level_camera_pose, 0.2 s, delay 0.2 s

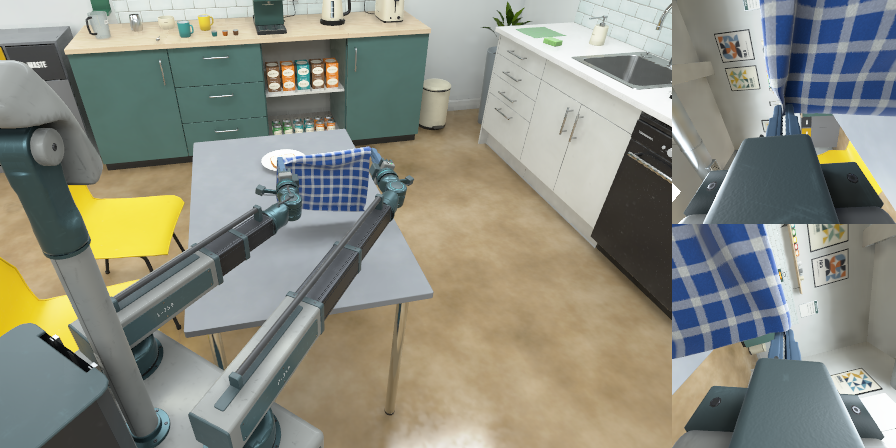R 129 755 1427, -21 -7 97, 35 -94 0, 2. L -180 755 1360, -22 -8 97, -2 100 7, 4. Camera 1763, 0 59 80, 100 0 0
R532689607479493597535406500002 L455689590478492597498600507004

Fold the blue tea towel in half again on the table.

R532686607479493597535406500002 L455686590478493597498600507006
